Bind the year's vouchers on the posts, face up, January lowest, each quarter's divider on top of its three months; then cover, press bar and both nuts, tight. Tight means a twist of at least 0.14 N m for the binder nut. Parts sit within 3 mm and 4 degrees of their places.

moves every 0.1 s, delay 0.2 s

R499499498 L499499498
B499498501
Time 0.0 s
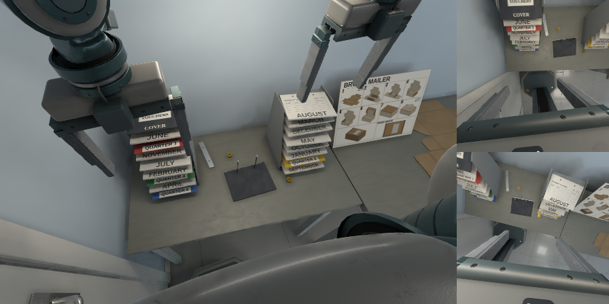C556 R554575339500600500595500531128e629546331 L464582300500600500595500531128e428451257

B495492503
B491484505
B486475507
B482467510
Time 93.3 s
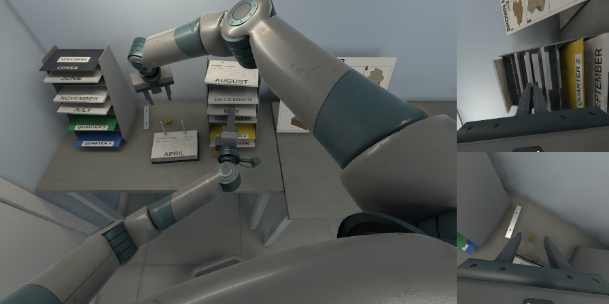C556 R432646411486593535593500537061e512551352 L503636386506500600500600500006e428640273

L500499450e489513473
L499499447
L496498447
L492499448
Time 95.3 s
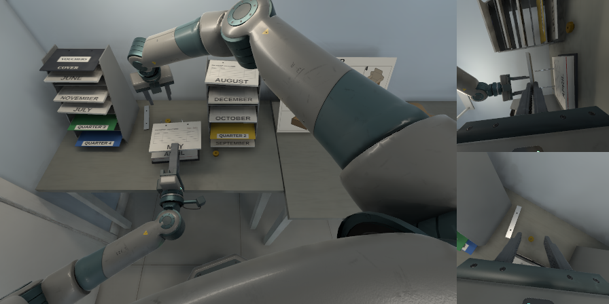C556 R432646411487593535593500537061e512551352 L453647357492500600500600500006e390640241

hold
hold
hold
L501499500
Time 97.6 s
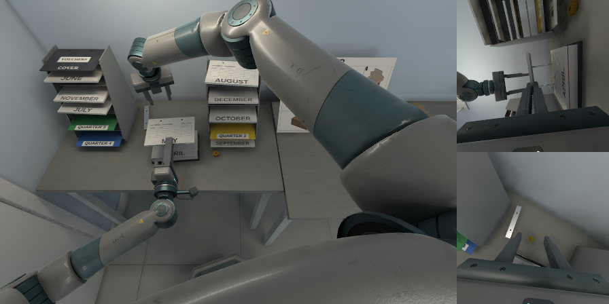C556 R432646411487593535593500537061e512552352 L447651364491500600500600500006e388639244

hold
L501500499
hold
hold
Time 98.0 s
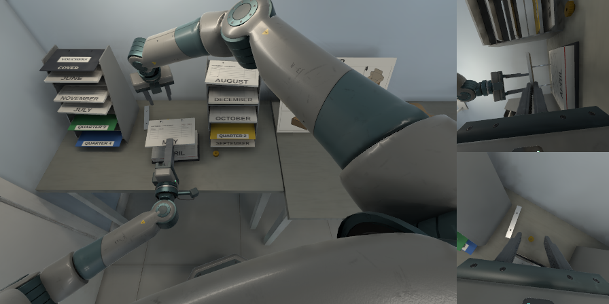C556 R432646411487593535593500537061e512552352 L448652364491500600500600500006e389639244

L501505499500500500509
L501511499500500500515
L501516499500500500504e503502502
L501517499498500500491
L501517500495500500500
L501518500491500499500
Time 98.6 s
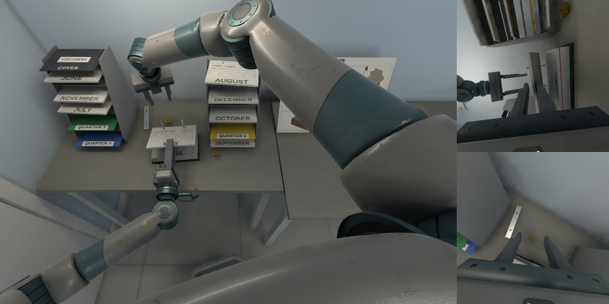C556 R432646411487593535593500537061e512552352 L448656364491500600500600500011e390640244

L501518499489500499500
L501517498489500499500
L501511498
L501505498496500500505
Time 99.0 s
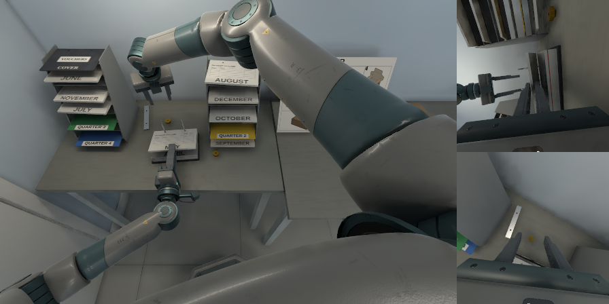C556 R432646411487593535593500537061e512551352 L448662364491509599501600491012e390640244

hold
L500499499499500500497
L500499499500500500500
hold
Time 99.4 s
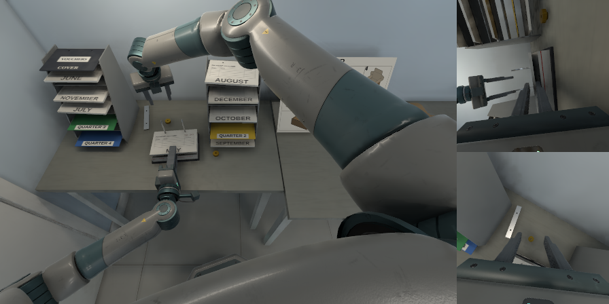C556 R432646411487593535593500537061e512551352 L448665364491516598501599484017e389639244

hold
L502499494
L502499489
L502499485500500500505
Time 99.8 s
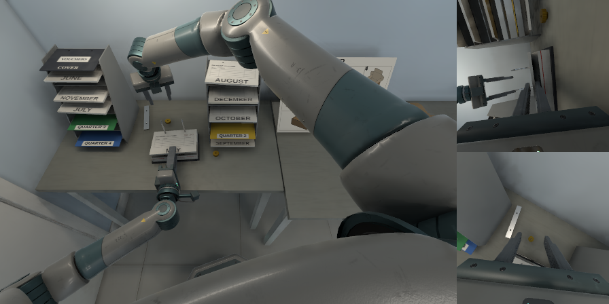C556 R432646411487593535593500537061e512551352 L448665364491516598501599484014e389639244

L502498484500500500503
L503500482
L503499483e497500493
L502499488
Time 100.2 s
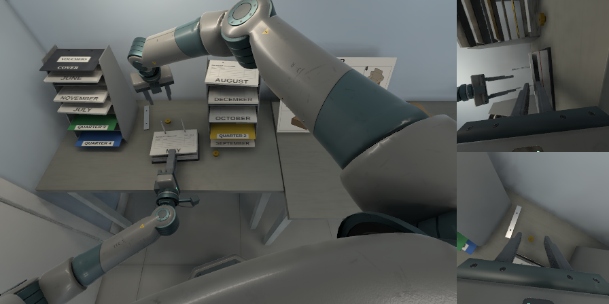C556 R432646411487593535593500537061e512551352 L448665359491516598501599484017e389640241

hold
hold
hold
hold
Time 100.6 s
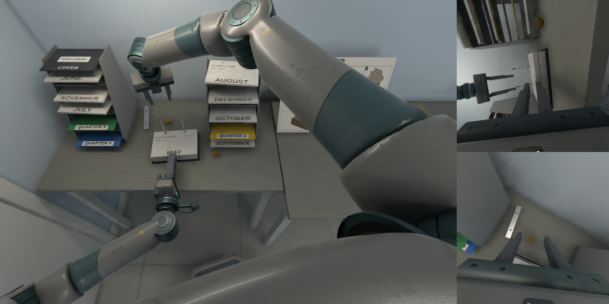C556 R432646411487593535593500537061e512551352 L448665355491516598502599484017e388640239

hold
L484487503501501500500
L466476507502501500500
L452467510503502500500
L450466510503502500500e458469497
L450464511504502501500
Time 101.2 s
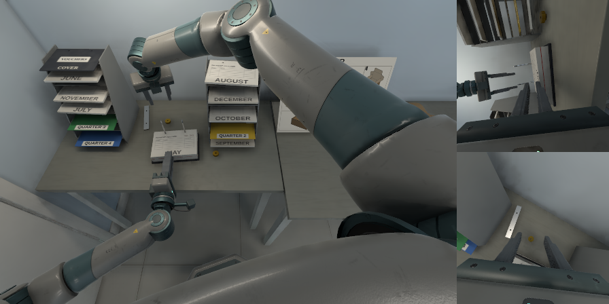C556 R432646411486593535593500537061e512551352 L443661356492515599501599485017e383637238

L451464511
L451464511503502500500
L451463512503502500500e466465495
L451464511503502500500
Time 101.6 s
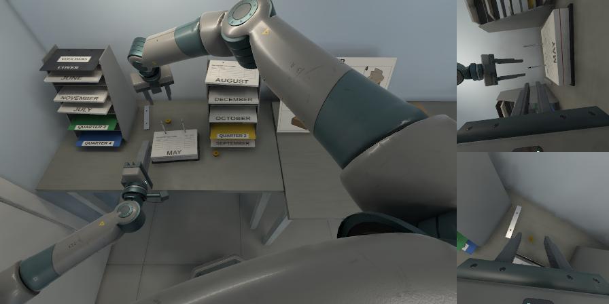C556 R432646411487593535593500537061e513551352 L426650360494511599501599489017e369626237

L450463511504501501500
L450464510503501500500
L450464511503501500500e475466492
L450464511503502500500
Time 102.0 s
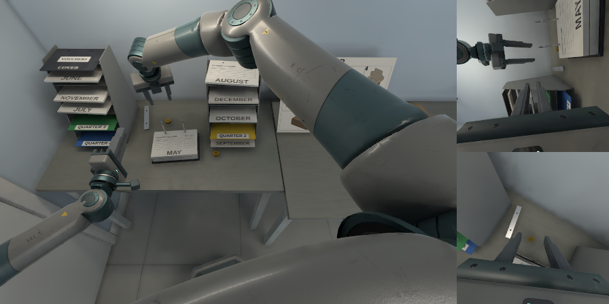C556 R432646411487593535593499537061e513551352 L408637365496508600501600492017e358614234

L450463512503502501500
L450463511503502501500
L451463512503502501500
L457467514503501500500
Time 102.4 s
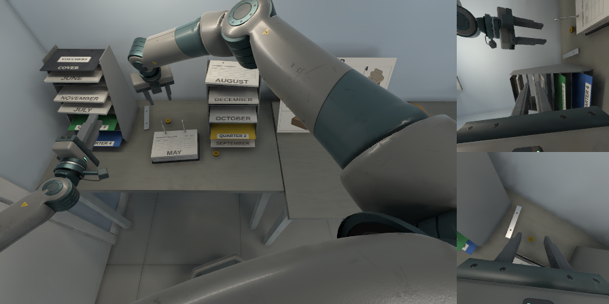C556 R432646411487593535593500537061e513552352 L390625369498504600500600496017e349603230

L465473519503501500500
L476481524
L486488529e503499524
L494494532
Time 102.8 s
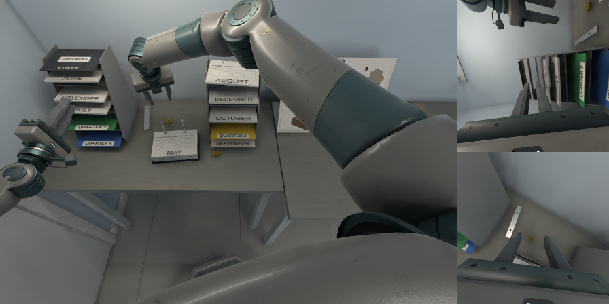C556 R432646411487593535593499537061e513552352 L374614375500501600500600499017e346596229

L499497535
L501499532
L502499529
L502499523
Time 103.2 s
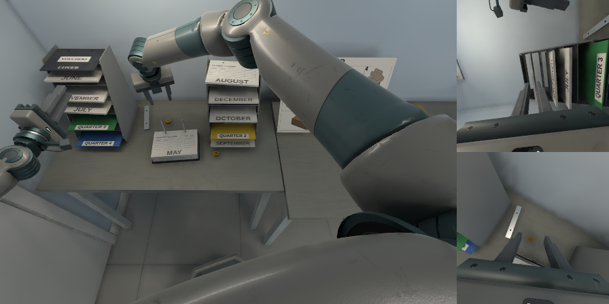C556 R432646411487593535593499537061e513551352 L370611386500500600500600500017e347596237

L501498520
L501499518
L501498517
L501498512
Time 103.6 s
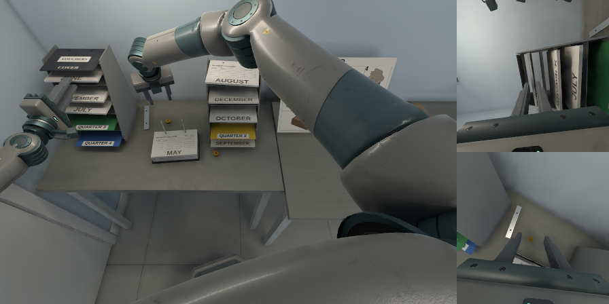C556 R432646411487593535593499537061e513551352 L370611395500500600500600500017e350598246

hold
hold
hold
L501498499500500500483
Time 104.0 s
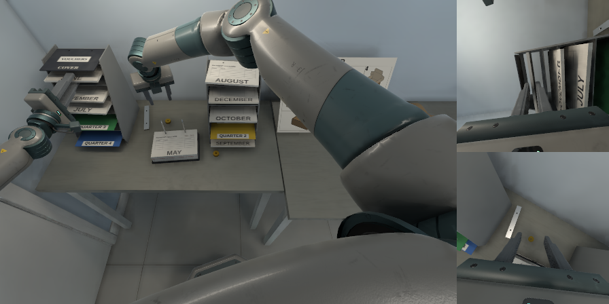C556 R432646411487593535593500537061e513551352 L370611400500500600500600500017e352599250

hold
hold
hold
hold
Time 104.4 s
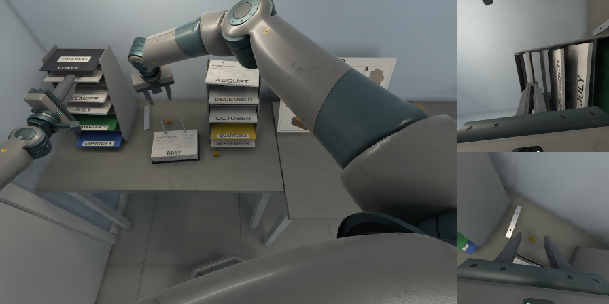C556 R432646411487593535593500537061e513551352 L370611400500500600500600500006e352599250

L502498499
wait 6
L502496495
L502495488
L501495473
L502496459e487493468
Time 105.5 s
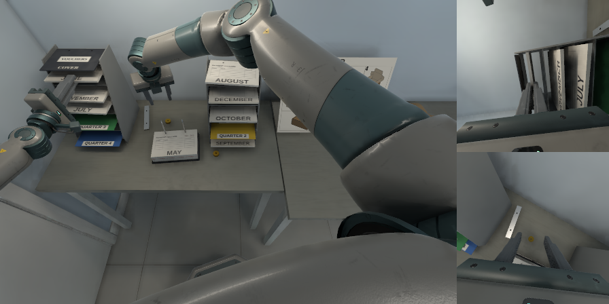C556 R432646411487593535593500537061e513551352 L370611398500500600500600500006e351598249

L501497449
L502496446
L504497447
L507497449
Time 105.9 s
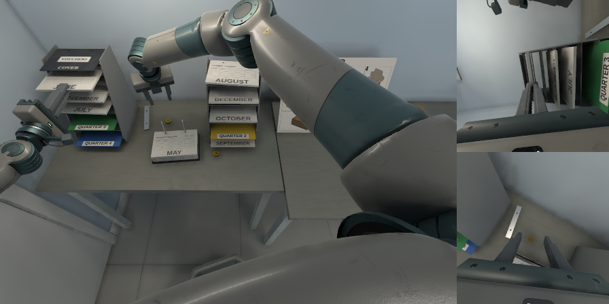C556 R432646411487593535593500537061e513551352 L370611385500500600500600500006e347595239

L517499453
L528502458e496496475
L539509466
L545517473501499500500
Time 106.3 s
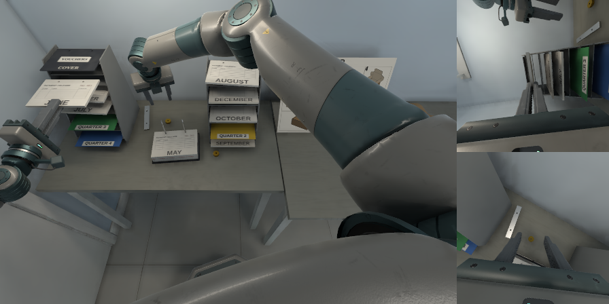C556 R432646411487593535593500537061e513551352 L373611368500501600500600499006e343592224

L549525481500498500500
L550530485500498500500
L550532487500498500500
L550532488501498500500
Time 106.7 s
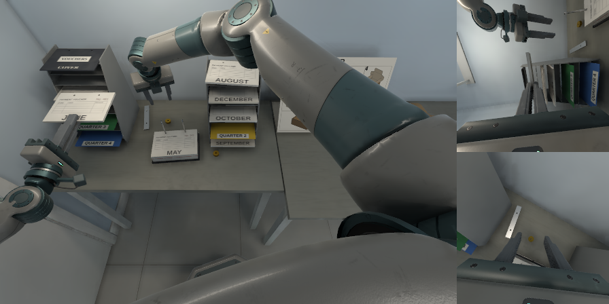C556 R432646411487593535593500537061e513551352 L390619358498501600500600499006e346599222

L550532488501497500500e527540511
L550533488
L550532488500498501500
L550532489500498500500
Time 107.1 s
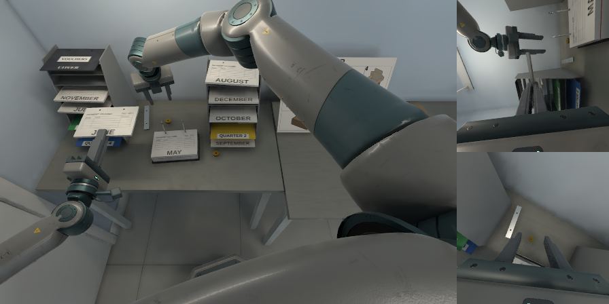C556 R432646411487593535593500537061e513552352 L405629354495500600500600500006e353610224

L549529494500498500500
L548525499500498500500e537536516
L545517507
L541512512
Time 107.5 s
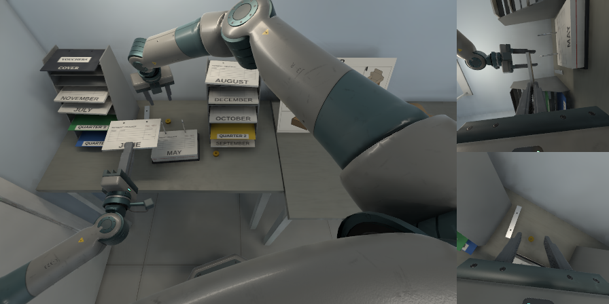C556 R432646411487593535593500537061e513552352 L422641351492500600500600500006e365624226

L538507518
L537505521e531517528
L538503523
L536503523
